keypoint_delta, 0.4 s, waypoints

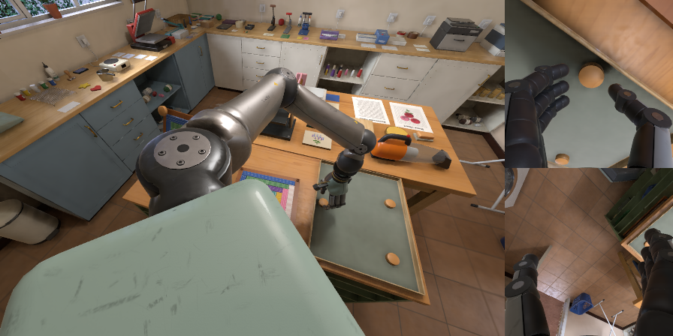R 461 285 -247, 0 100 0, -44 0 90, 126, tips 0 -75 145, 23 74 147, 0 74 147, -23 74 147. L 314 667 360, 1 100 -4, -20 4 98, 49, tips 0 34 145, 23 -32 146, 0 -33 147, -23 -33 146. Base. Head 64 52. Camera 727, 0 79 62, 100 0 0

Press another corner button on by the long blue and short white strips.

R501500500 L499510502501500494500501504t500500500i500500500m500500500r500500500 B500500500 E500500
